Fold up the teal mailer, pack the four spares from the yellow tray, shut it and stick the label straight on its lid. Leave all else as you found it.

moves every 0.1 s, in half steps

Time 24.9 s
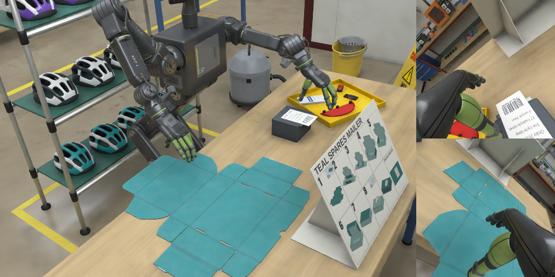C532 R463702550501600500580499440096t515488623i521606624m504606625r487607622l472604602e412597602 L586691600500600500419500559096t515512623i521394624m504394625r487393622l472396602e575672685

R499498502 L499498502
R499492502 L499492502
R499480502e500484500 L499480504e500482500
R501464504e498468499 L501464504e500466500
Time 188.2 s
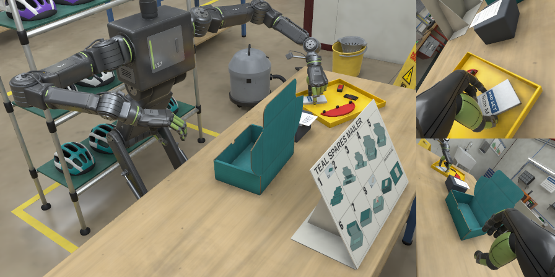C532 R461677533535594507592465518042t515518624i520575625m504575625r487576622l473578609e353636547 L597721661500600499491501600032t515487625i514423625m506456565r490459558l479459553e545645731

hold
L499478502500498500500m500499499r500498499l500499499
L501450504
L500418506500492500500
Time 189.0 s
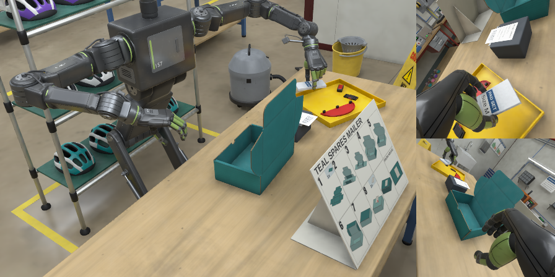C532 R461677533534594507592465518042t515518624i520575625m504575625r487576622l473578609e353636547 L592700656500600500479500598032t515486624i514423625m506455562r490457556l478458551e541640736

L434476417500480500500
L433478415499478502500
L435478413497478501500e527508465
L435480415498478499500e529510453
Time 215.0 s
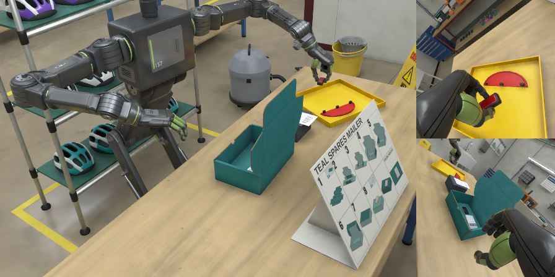C532 R461677533534594507592465518042t515518624i520575625m504575625r487576622l473578609e353636547 L604696657501600499410501543009t515471624i515438625m506455562r490458556l478458551e544639733

Re500502500 L419488429e519496471
L420488427500504500500e526494463
L422486426e529498453
L422488426e530500445
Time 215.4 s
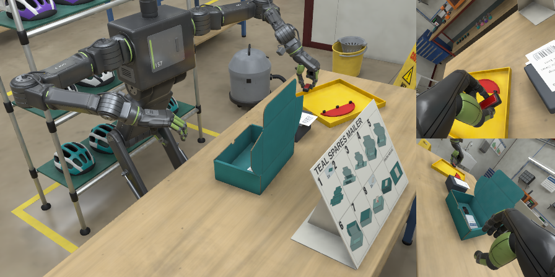C532 R461677533534594507592465518042t515518624i520575625m504575625r487576622l473578609e353637547 L586694640501600499411501545009t515471624i515438625m506455562r490458556l478458551e549639725

L422486426499504502500e531498437
L420488425e530498428
L420492427502504501500e529500419
L422492428e527498412
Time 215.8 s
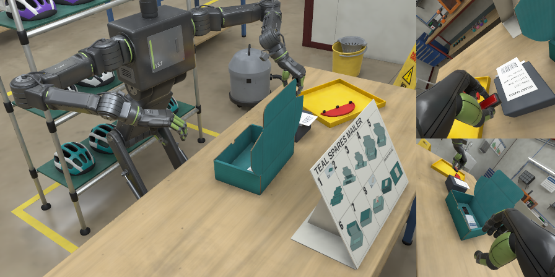C532 R461677532534594507592465518042t515518624i520575625m504575625r487576622l473578609e353637547 L569692623500600499412500547009t515471624i515438625m506455562r490458556l478458551e556638709

L424492428500502500500e520498407
L429494426500504500500e514500401
Re500500500 L437496420e507500396
L448502414499504502500e499502394
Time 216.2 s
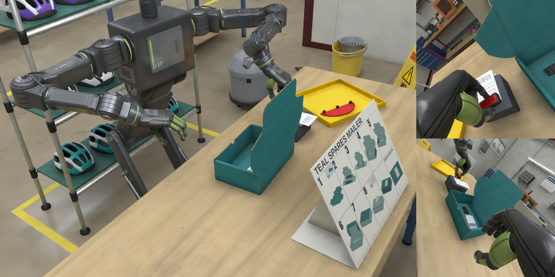C532 R461677532534594507592465518042t515518624i520575625m504575625r487576622l473578609e353637547 L552691604500600500413500549009t515471624i515438625m506455562r490458556l478458551e559638687

Re501502498 L454504407e491504393
L455502406498504499500e483504392
L453500405498504499500e475504396
Re501498498 L455498406498504499500e468504399
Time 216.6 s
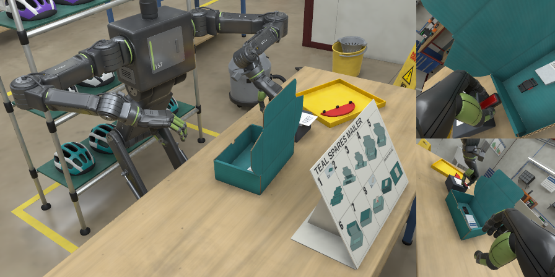C532 R461677532534594508592465518042t515518624i520575625m504575625r487576622l473578609e353638547 L542692582500600500414500552009t515471624i515438625m506455562r490458556l478458551e556639664

L455498406498504499500e462502404
Re502500501 L456502408500504500500e456506408
Re503500497 L458504409498504499500e450506412
L459510411498504499500e446510419
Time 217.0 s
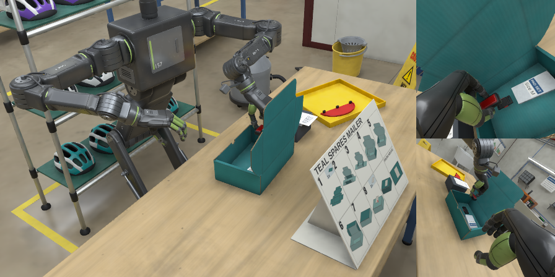C532 R461677532534594507592465518042t515518624i520575625m504575625r487576622l473578609e352637547 L533692564500600500416500554009t515471624i515438625m506455562r490458556l478458551e546640643

Re503490499 L462518416e444514425
L472542431498502499500e447524441
Re502492501 L485566448
L497584473
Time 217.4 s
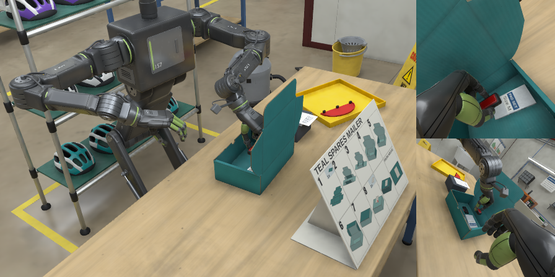C532 R461678532534594508592465517042t515518624i520575625m504575625r487576622l473578609e353637547 L525702545500600500417500555009t515471624i515438625m506455562r490458556l478458551e534645629

L505574491
L508564503
L505542504
L503520503
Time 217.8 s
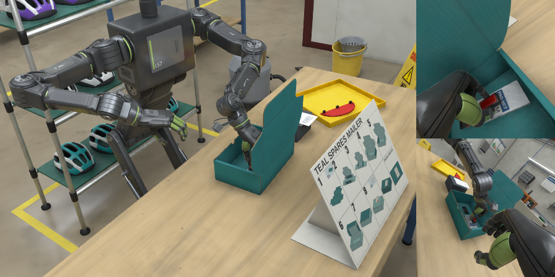C532 R461677532534594507592465518042t515518624i520575625m504575625r487576622l473578609e353636547 L526716543500600500417500555009t515471624i515438625m506455562r490458556l478458551e531652628

hold
hold
hold
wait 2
L501498504
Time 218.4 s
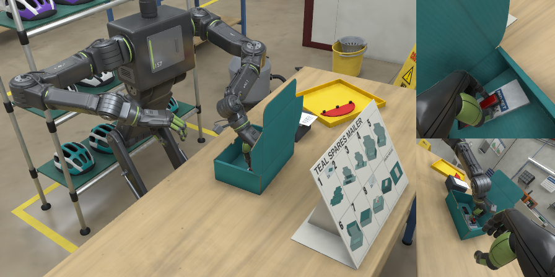C532 R461677532534594507592465518042t515518624i520575625m504575625r487576622l473578609e353636547 L526716543500600499417500555009t515471624i515438625m506455562r490458556l478458551e531653628

L502498505
hold
L501498504
hold
hold
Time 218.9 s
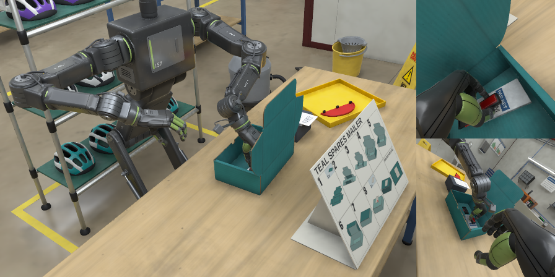C532 R461677532534594508592465518042t515518624i520575625m504575625r487576622l473578609e353636547 L527717543500600499417501555009t515471624i515438625m506455562r490458556l478458551e532653629

L499500502t501489497i502511497
L500496500t501500500i500501500
L498478499t500502500i500498500
L497452501t500504500i500496500
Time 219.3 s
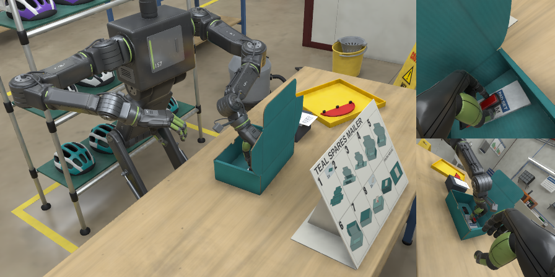C532 R461677532534594508592465518042t515518624i520575625m504575625r487576622l473578609e353636547 L526714543500600499417501555013t516473624i515436625m506455562r490458556l478458551e531652628

L492424506t500509500i500490500m500500502r500501502l500501501
L491406514t500509500i500489500m500503504r500503503l501502505
L504424537500494500500t500506500i500493500m500501509r500502506l500501503e526458518
L522454565500488500500t500501500m500501509r500501504l501502505e542468538
